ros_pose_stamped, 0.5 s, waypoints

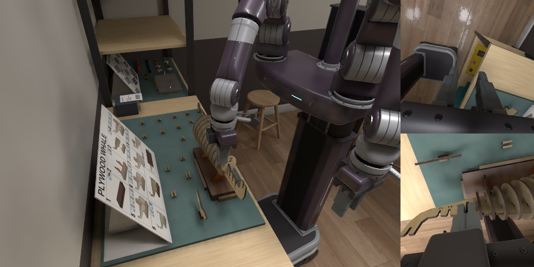R 440 100 194, -1 0 -100, -17 -99 0, 5. L 287 400 229, 1 -1 -100, 100 0 1, 32. Base. Camera 743 583 708, -35 -73 -59, -90 44 -1
right_pose: {position: {x: 0.4402, y: 0.1002, z: 0.1942}, orientation: {x: -0.996, y: 0.086, z: 0.004, w: 0.000}}
right_gripper: {position: 0.0046}
left_pose: {position: {x: 0.2866, y: 0.3996, z: 0.2291}, orientation: {x: 0.707, y: 0.707, z: 0.000, w: 0.005}}
left_gripper: {position: 0.0317}
base: {forward: 0.0000, left: 0.0000, turn_left: 0.000}

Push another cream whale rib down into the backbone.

right_pose: {position: {x: 0.4397, y: 0.0997, z: 0.1596}, orientation: {x: -0.996, y: 0.086, z: 0.003, w: 0.002}}
right_gripper: {position: 0.0196}
left_pose: {position: {x: 0.2867, y: 0.3997, z: 0.2290}, orientation: {x: 0.707, y: 0.707, z: 0.000, w: 0.004}}
base: {forward: 0.0000, left: 0.0001, turn_left: 0.000}
